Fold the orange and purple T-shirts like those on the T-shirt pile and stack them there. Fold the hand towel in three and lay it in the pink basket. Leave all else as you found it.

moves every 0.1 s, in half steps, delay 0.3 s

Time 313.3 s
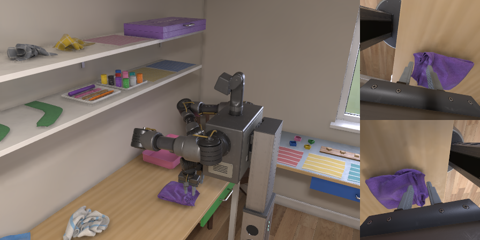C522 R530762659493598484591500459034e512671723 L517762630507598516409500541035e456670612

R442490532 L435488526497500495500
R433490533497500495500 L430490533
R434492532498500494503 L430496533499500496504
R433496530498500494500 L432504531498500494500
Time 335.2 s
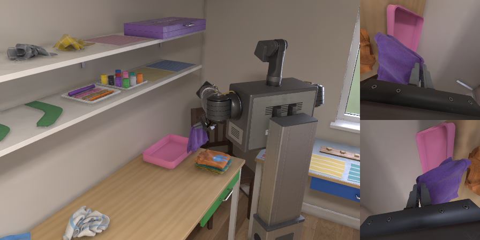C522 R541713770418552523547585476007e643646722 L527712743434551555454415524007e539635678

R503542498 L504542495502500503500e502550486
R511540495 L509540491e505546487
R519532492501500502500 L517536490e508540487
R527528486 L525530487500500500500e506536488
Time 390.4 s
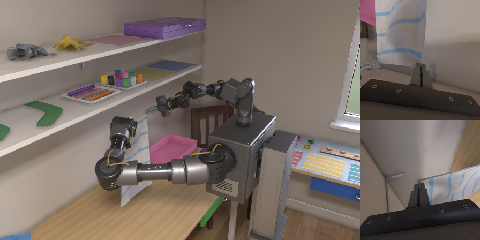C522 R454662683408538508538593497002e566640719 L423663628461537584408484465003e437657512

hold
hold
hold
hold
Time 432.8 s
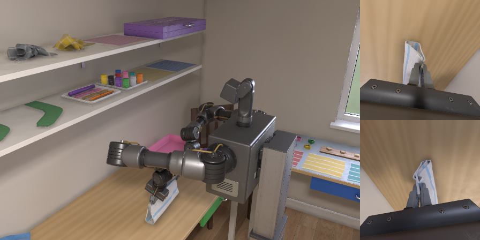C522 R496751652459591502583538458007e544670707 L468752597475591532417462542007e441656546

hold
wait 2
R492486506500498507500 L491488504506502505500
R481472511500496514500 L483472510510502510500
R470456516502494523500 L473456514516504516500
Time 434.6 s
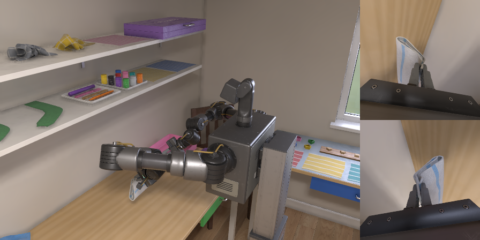C522 R473720664418557506554580473007e563671717 L445721608446557562446420527007e437649527

R494492502
R498498501 L500498500501500502500
hold
L502500499
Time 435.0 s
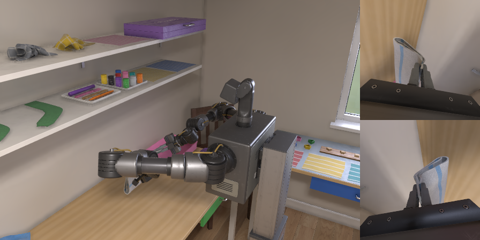C522 R469715666414551509548585477007e565673717 L441716610442551564452415524007e437653521

hold
hold
hold
hold
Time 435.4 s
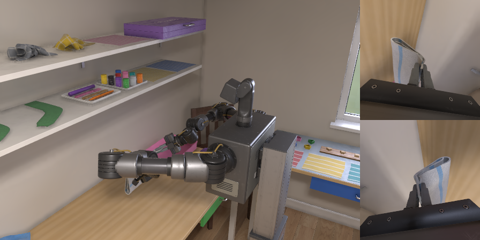C522 R469715666414551508548585476007e565673717 L441716610442550564453415524007e437653520

hold
hold
hold
hold
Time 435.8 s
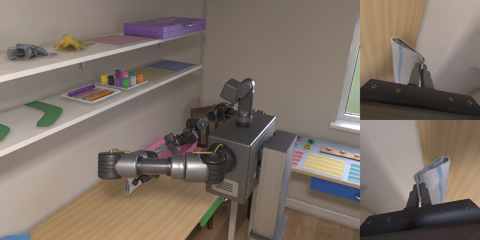C522 R469715666414551508548585476007e565673717 L441716610442550564453415524007e437653520

hold
hold
hold
hold
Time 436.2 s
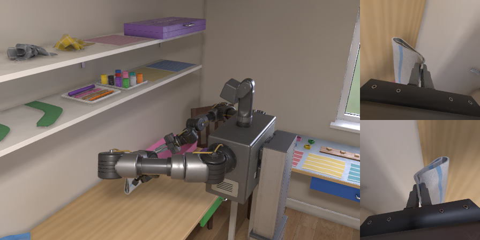C522 R469715666414551508548585477007e565673717 L441716610442550564453415524007e437653520

hold
hold
hold
hold
B500500495
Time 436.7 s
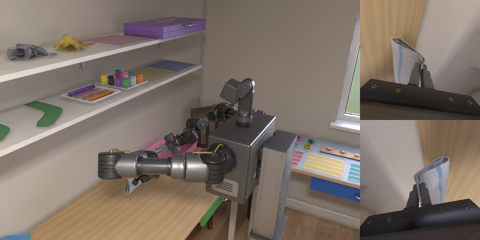C522 R469715666414551508548585477007e565673717 L441716610442550564453415524007e437653520

B500500487
B501500476
R504500502 L502500503 B502500467
R503500505 L502500503 B502500457
B502500449
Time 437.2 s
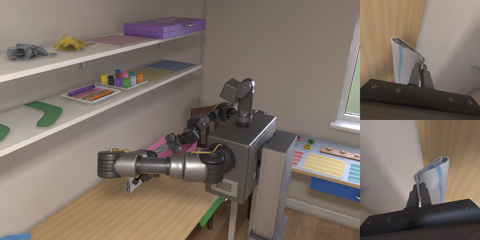C522 R472715670415551511547585475007e570673718 L443716615444550566454415525007e435653525

B502500442
R503500500501502502500 L502500499 B502500435
R503500500 B502500430
L501500502 B503500425
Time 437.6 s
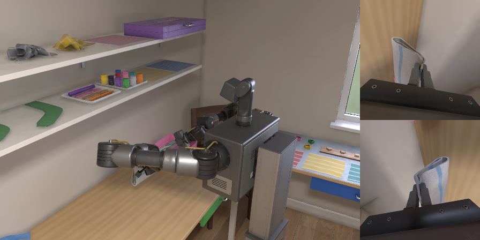C522 R488715685417551524543585469007e592673718 L451716635454550573458415532007e430653548

B503500420
R503500500498500501500 B503500418
B504500417
B504500417
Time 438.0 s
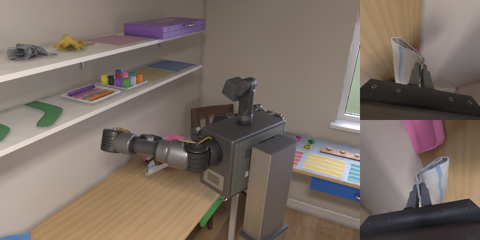C522 R515716703424550542535585460007e624673712 L468717662471550582465415540007e430653582

B503500417
B503500420
B503500423
B503500428
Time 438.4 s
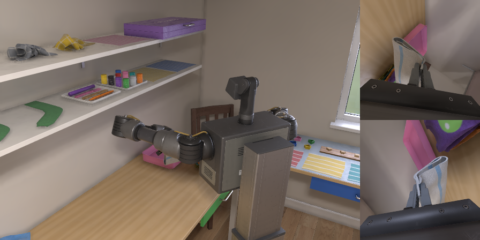C522 R550716715436550559524585453007e658674698 L494717687492550586476415547007e437653619

B503500433
B503500439
B502500447
L498500497 B502500456
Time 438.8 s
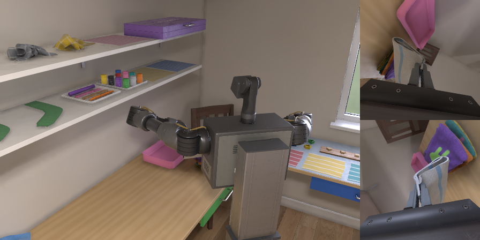C522 R582716719450550571513585449007e683674679 L521716703510550586487415551007e451653649

R497498500 B502500465
L496500498 B501500474
L496500501 B501500484
R497500500 L494500499 B501500493
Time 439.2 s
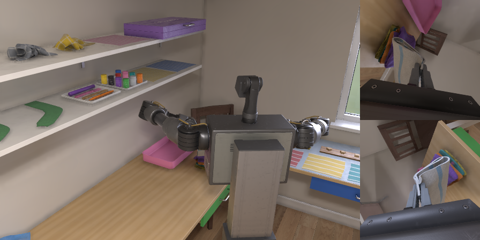C522 R602716718460550577506585447007e697674664 L540716710522550584494415552007e463653666

hold
hold
hold
hold
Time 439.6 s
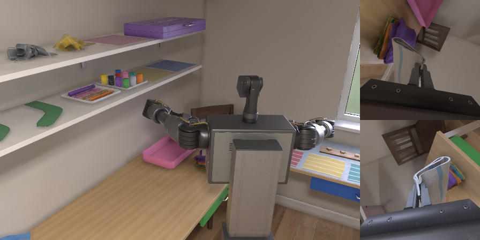C522 R606716717463550578504585447007e700674661 L544717712525550583496415553007e465654669

hold
hold
hold
hold
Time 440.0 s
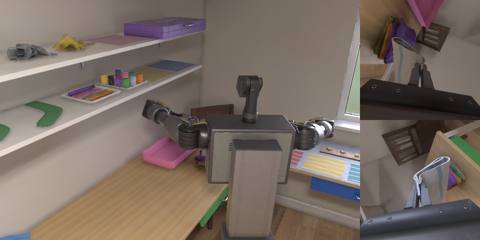C522 R606716717463550578504585447007e700674661 L544717712525550583496415553007e465654669

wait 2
B505500499
B516500499
B529500499
B542500497
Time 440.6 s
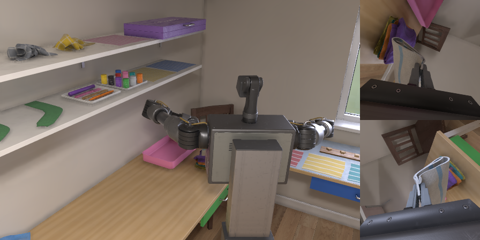C522 R606716717463550578504585447007e699674662 L544716712524550583496415553007e464654670

B551500496
B559499497
B563499498
B565500499
